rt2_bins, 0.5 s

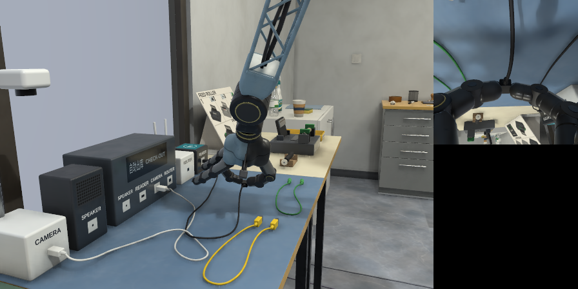R 634 -283 71, 7 -54 -84, 99 -7 13, 9, tips 0 -17 159, 30 124 158, 0 15 161, -30 115 165. Camera 603 678 382, 11 -97 -21, -99 -11 -1

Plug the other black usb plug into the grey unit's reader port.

0 154 134 133 128 129 176 255 128 128 128 128 128 128 128 128 128 128 128 128
